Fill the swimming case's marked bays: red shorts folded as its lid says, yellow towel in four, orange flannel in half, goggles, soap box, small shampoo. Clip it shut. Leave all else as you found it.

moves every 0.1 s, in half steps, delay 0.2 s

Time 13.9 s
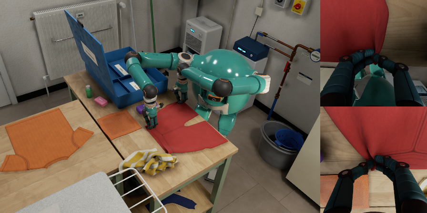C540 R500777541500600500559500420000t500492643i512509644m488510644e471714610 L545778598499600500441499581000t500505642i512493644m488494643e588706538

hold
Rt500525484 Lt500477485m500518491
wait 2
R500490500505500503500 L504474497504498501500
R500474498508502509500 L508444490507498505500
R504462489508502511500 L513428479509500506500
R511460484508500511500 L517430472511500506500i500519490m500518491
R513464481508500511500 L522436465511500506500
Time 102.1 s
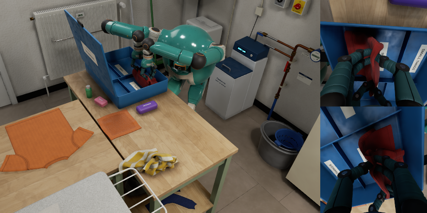C540 R478754645500600501596499528000t500492642i512507644m488507644e425705697 L493754623500600501418501443001t500509642i512489645m488491645e563706599

R482524491503492493500 L481522485505500493500
R482526491504492491500 L483522487505500493500
R484524489504492491500 L484526489505500493500
R484524489505492493500 L481528487505500493500
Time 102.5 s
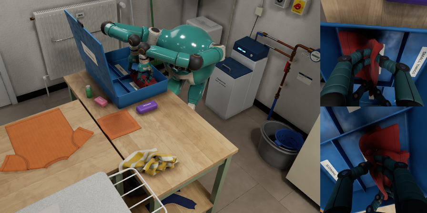C540 R474759642505600504594494533000t500492642i512507644m488507644e424709698 L489759620505600504418507443001t500509642i512489645m488491645e558710601

R484522489505492493500 L482524489507500493500
R486520488504490491500 L484520491506500491500
R486518488506490489500 L486520490506500491500
R486518490506490489500 L486520490506500491500
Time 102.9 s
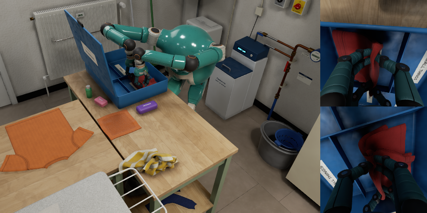C540 R470764640511599508591487538000t500492642i512507644m488507644e423712698 L485764617511599509419514444001t500508642i512489645m488491645e553714605

R486518490506488489500 L486520488506500491500
R488518488504488489500 L486518488506500491500
R488516490503492491500 L490514492505500493500
R491512494503494493500 L493512495503500495500
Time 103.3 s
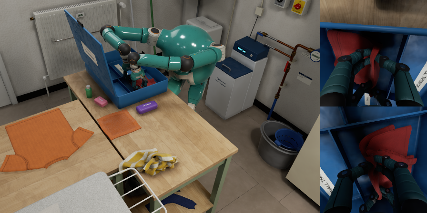C540 R468768638519597514586477545000t500492642i512507644m488507644e423715696 L483769615518597514420523445001t500508642i512489645m488491645e546717610

R493510497503494493500 L495510497503500495500
R495510497503494493500 L495510497503500495500
R495512495503494493500 L494512499503500493500
R495512497501494496500 L495512497503500495500
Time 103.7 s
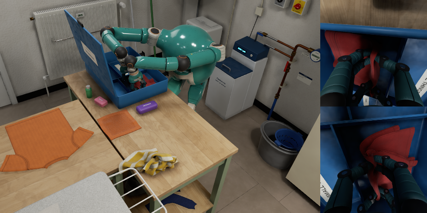C540 R466770637523596517582471549000t500492642i512507644m488507644e423717695 L481771614523596518421529446001t500508642i512489645m488491645e542719614

R498508498 L496506499502500498500
hold
hold
hold
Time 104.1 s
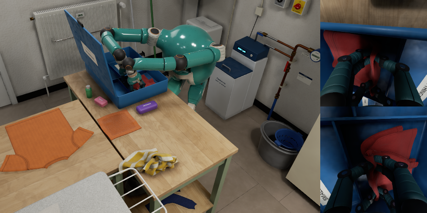C540 R466772636524595518581470550000t500492642i512507644m488507644e423718695 L481772614525595519422531446001t500508642i512489645m488491645e539721618

R497498496498498500500 L498500498498500502500
R495496495496496503500 L495498497497500505500
R493494495495496505500 L495496495495500507500
R495494497495496505500 L495496495
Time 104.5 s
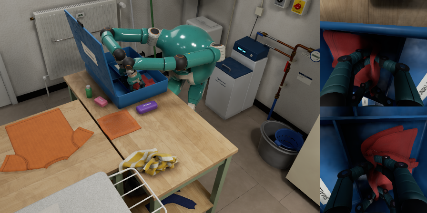C540 R465771636523596517581471552000t500492642i512507644m488507644e423718695 L480772614523596517421529445001t500508642i512489645m488491645e540720617

L498498498498500502500
R498500498
hold
hold
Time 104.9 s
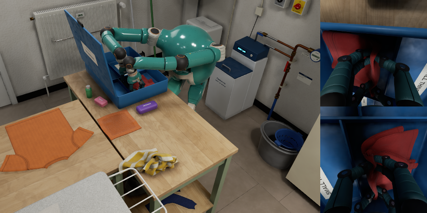C540 R464771635521597515580474554000t500492642i512507644m488507644e423717695 L480771613521597516421526445001t500508642i512489645m488491645e541719616

R500500500500498500500
Rt500522487i500483491m500483492 Lt500478487i500521490m500519490
Rt500518491i500486494m500487494 L498500498t500481490i500518492m500516492
Rt500516492i500488494m500489495 L498498498t500483491i500516493m500515493
Rt500511496i500492497m500493497 Lt500488495i500512495m500510496
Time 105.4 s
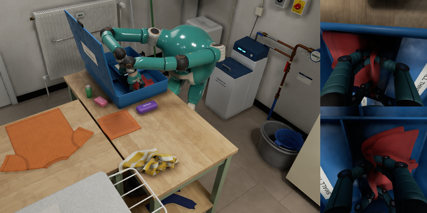C540 R464771635521597515580474554000t500492642i512507644m488507644e423717695 L480772613521597516421526445001t500508642i512489645m488491645e541720616

Rt500499500i500502500m500503500 L500498500t500501500i500501499m500500499
Rt500490503i500509502m500510502 L500498500t500509502i500494501m500493501
L498498500t500510503i500494501m500493501
Rt500486502i500512501m500512501 L498498502t500514502i500490501m500489501
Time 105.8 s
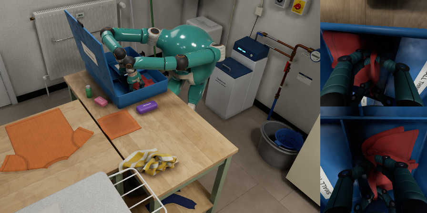C540 R464771635521597515580474554005t500489644i512511645m488511645e423717695 L479771613521597516421526445007t500512643i512487646m488488646e541719616

R498500500t500494501i500506501m500505501 L500498502t500507501i500494501m500494501
R498500498t500495500i500506500m500505500 L500496500t500505500i500495500m500495500
Rt500497500i500504500m500504500 L500496498t500502500i500496500m500496500
hold
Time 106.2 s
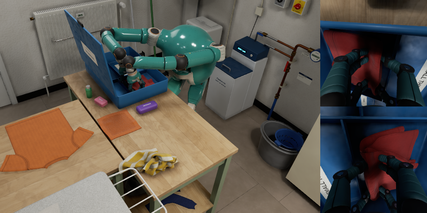C540 R464771635521597515580474554025t500478646i512520647m488520646e423717695 L479771613521597516421526445026t500523646i512480647m488480647e540719617

R500498500t500498500i500502500m500503500 L500496498498502500500t500501500
R500488500498498502500 L500486498496502503500t500501500
R498476498497498505500t500499500i500501500e502484502 L500476498497500505500t500501500i500499500m500499500
R495470497495500507500i500501500e504480499 L498470498495498507500
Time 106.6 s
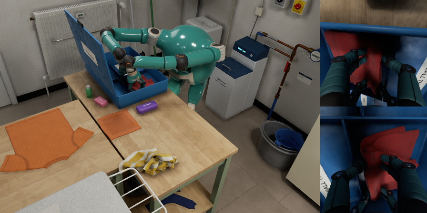C540 R464770635520597515580475555032t500475646i512524647m488524646e423717695 L479769613520597514420525445032t500525646i512476647m488476647e541718617

R493470497495500507500t500499500i500501500m500501500e503482504 L497470496495500507500t500501500i500499500m500499500
R496472499497500507500i500501500 L497472496495500507500
R498470500497500507500t500499500i500501500m500501500 L500472498495500507500t500501500i500499500m500499500
R509464504493500507500i500501500 L509462504495500507500t500501500
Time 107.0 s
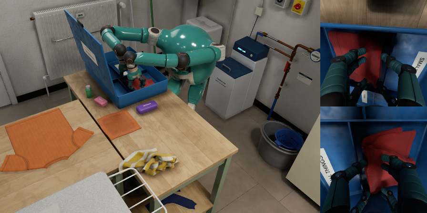C540 R463764634516598512580480556033t500474646i512524647m488525646e424713695 L479764612516598512419520445034t500526646i512475647m488475647e543714615

R518458511494500509500t500499500i500502500m500501500 L519456513495500507500t500501500i500498500m500499500
R523454514494500509500m500501500 L524454518494500509500t500501500i500499500m500499500
R523452514494500509500t500498500m500502500 L522454518494500509500t500502500i500498500m500498500
R521452516494500509500 L519452517494500509500i500499500
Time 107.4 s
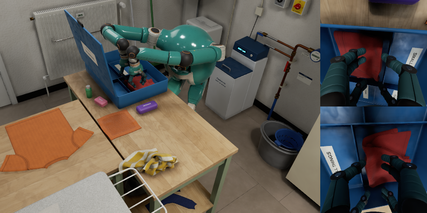C540 R465756636510599508582487556035t500473646i512526647m488526646e424710696 L481755614510599507418513444036t500527646i512474647m488474647e550708609

R523454516494500509500i500501500 L517454517494500509500i500499500
R523454514494500509500m500501500 L519454515494500509500
R523456512493500507500e510472498 L519458513496500509500e527468491
R514474508497500505500 L512476508497500505500
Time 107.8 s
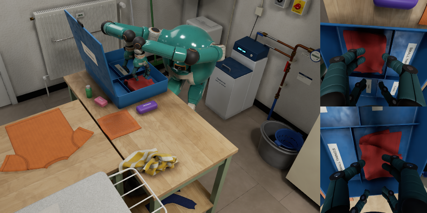C540 R470745639502600502582497557038t500471646i512527647m488527647e426705696 L485744618502600501418502443039t500529646i512473647m488473647e556702606

L505492503
hold
R500500500
R500498500500502500500t500496500i500504500m500503500 L503498495500502500500
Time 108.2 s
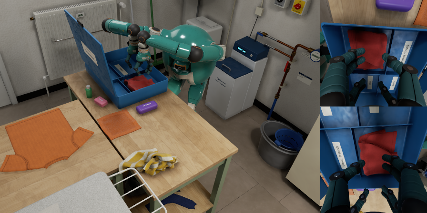C540 R472741640500600500582500557039t500471646i512527647m488528647e426702696 L487741619500600500418500443039t500529646i512473647m488473647e559699606

R501500496500514500500 L521492482500514500500
R500504490500526500500m500503500 L540484464500526500500
R500508488500532500500t500496500i500504500m500505500 L549480455500534500500e548492473
R500508490500534500500m500504500 L549480455500534500500e551480479
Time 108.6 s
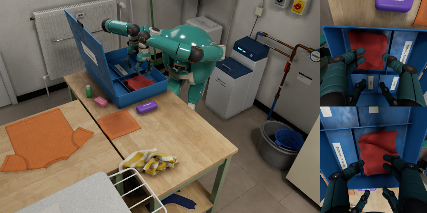C540 R472741640500600500586500551045t500468646i512530647m488530647e427702695 L490740616500600500414500449039t500529646i512473647m488473647e563698603

R500506490500534500500t500494500i500506500m500506500 L547480457500534500500e547482481
R502506489500534500500t500497500i500504500m500503500 L547480457500534500500e545494480
R502508489500534500500t500493500i500507500m500507500 L549482455502534498500e548494483
R502506487500534500500t500497500i500504500m500504500 L550484450500534498500e550486487
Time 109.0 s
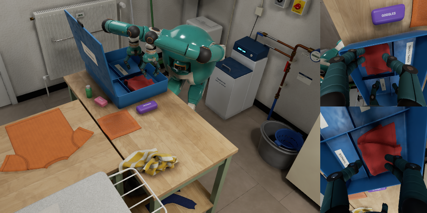C540 R472743637500600501596500528054t500463646i512535647m488535647e427702694 L500735606499600500404499472039t500529646i512473647m488473647e573696598

R500504488500532500500t500493500i500507500m500507500 L548482453500534500500e549486489
R500504488500532500500t500496500i500504500m500504500 L548480453500534500500
R500506488500534500500t500493500i500507500m500507500 L549480455500534500500
R500506490498534500500t500496500i500504500m500504500 L547482457500532500500e544486496
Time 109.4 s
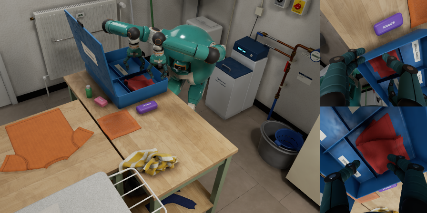C540 R472744634500600501600500500068t500457646i512542647m488542647e428702692 L512731595500600500400500501039t500529646i512473647m488473647e584694595

R500512488498534500500t500492500i500508500m500509500 L535488469500524498500e531484501
R500516488500534500500t500496500i500504500m500504500 L521492482500516500500e516492499
R497518486500536500500t500491500i500509500m500509500 L516496485500514500500
R496518487500536500500t500497500i500504500m500503500 L514498485500514500500
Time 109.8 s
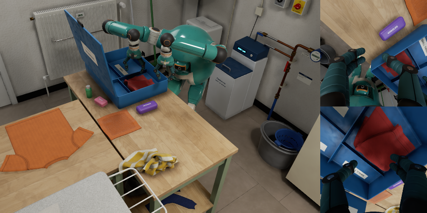C540 R472746632500600500598500478081t500450646i512548647m488549647e428702690 L519728588500600500402500518039t500529646i512473647m488473647e591692594

R496518489500536500500t500490500i500510500m500510500 L514496487500514500500
R498516488500536500500t500497500i500503500m500503500 L514496487500512500500
R497516486500536500500t500490499i500509499m500509499e504498491 L514496487498512500500
R497518486500536500500t500498499i500502499m500502499e503496495 L514496487498514500500
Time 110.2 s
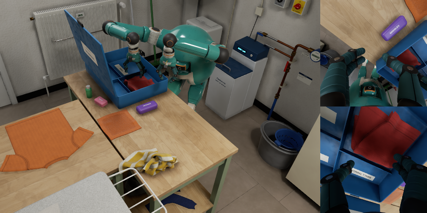C540 R471750629500600500586500450099t500441646i512557647m488557647e428703689 L523727585499600500404499529039t500529646i512473647m488473647e593692594

R497518486500536500500t500490500i500510500m500510500 L512494488500514498500
R497518484500536500500t500498500i500502500m500502500 L512496488500512498500e507492503
R497516484500536500500t500492500i500509500m500509500 L514496487500512500500e513492502
R498516488500534500500t500493500i500509500m500509500 L516496487500512500500e514494501
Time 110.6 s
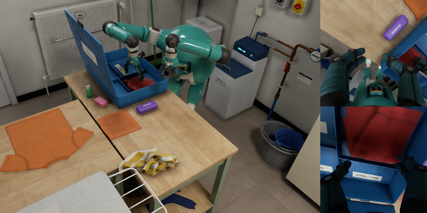C540 R471754626500600501572500431113t500434646i512565647m488565647e429703687 L525726583500600500407500537039t500529646i512473647m488473647e595692594

R501510494500520500500t500492500 L511498492500508500500e508500499
hold
L500500500
hold
